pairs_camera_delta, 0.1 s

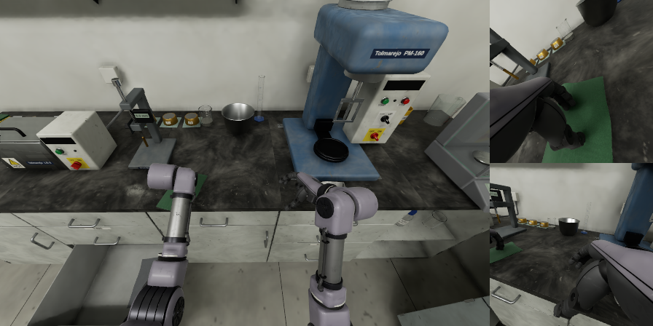R 135 102 624, -52 50 69, -1 -81 59, 78, tips 15 0 125, 25 93 126, 5 93 125, -11 40 66, -27 38 59. L -246 100 758, 0 70 71, 25 69 -68, 52, tips 15 -13 124, 24 -80 125, 5 -80 125, -11 -40 66, -27 -38 60. Base. Head 0 46. Camera 1450, 0 -70 -72

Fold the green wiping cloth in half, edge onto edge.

R: position x=+0 y=+0 z=+0 grip=+1 thumb thumb_x=+0 thumb_y=+0 thumb_z=+0 index index_x=+0 index_y=+1 index_z=+0 middle middle_x=+0 middle_y=+0 middle_z=+0 ring ring_x=+0 ring_y=+0 ring_z=+0 little little_x=+0 little_y=+0 little_z=+0 | L: position x=-15 y=+6 z=-3 rotation rx=+0.0 ry=-5.2 rz=-5.4 grip=+1 thumb thumb_x=+0 thumb_y=+0 thumb_z=+0 index index_x=+0 index_y=-1 index_z=+0 middle middle_x=+0 middle_y=+0 middle_z=+0 ring ring_x=+0 ring_y=+0 ring_z=+1 little little_x=+0 little_y=+0 little_z=+0 | base forward=+0 left=+0 turn_left=+0.0
